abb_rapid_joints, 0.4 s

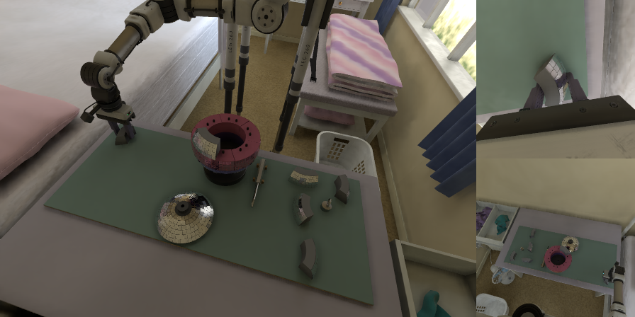R joints 93 87 -105 89 -92 75 -3, 603 -411 26, 0 0 -100, 0 -100 0, 42. Torso joints 649. Base. Camera 1069 97 604, -64 -12 -76, -26 96 7
MoveAbsJ [92.6,87.3,-104.8,89.2,-92.3,75.2,-2.8], vmax, fine, tool0;
g_MoveTo 42.3;
Set_torso [649.3];
Set_base [0.0,0.0,0.0];

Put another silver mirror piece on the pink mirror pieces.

MoveAbsJ [92.9,87.8,-104.5,89.7,-92.0,75.6,-2.7], vmax, fine, tool0;
g_MoveTo 37.7;
Set_base [0.0,-0.1,0.0];
